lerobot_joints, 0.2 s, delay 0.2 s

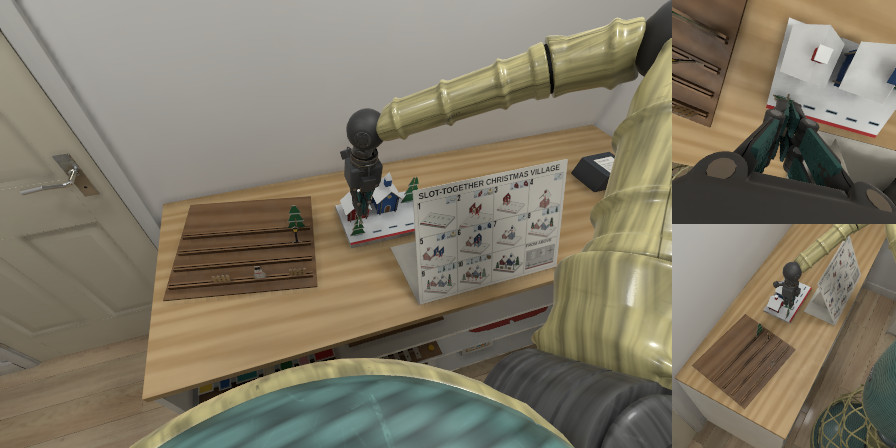R joints 125 55 37 117 98 61 59, 643 -330 140, 0 0 -100, -14 -99 0, 2. Torso joints 744. Base. Head -24 49. Camera 123 -32 740, 61 -26 -75, -40 -92 0
{"j1.pos": 124.8, "j2.pos": 55.0, "j3.pos": 37.1, "j4.pos": 117.0, "j5.pos": 97.8, "j6.pos": 61.1, "j7.pos": 58.8, "grip.pos": 2, "t1.pos": 744.0, "forward.pos": 0.0, "left.pos": 0.0, "turn_left.pos": 0.0, "pan.pos": -23.5, "tilt.pos": 48.5}

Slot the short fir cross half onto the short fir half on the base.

{"j1.pos": 122.6, "j2.pos": 54.3, "j3.pos": 36.4, "j4.pos": 116.6, "j5.pos": 96.1, "j6.pos": 58.9, "j7.pos": 59.7, "grip.pos": 0, "t1.pos": 744.0, "forward.pos": 0.0, "left.pos": 0.0, "turn_left.pos": 0.0, "pan.pos": -23.5, "tilt.pos": 48.5}
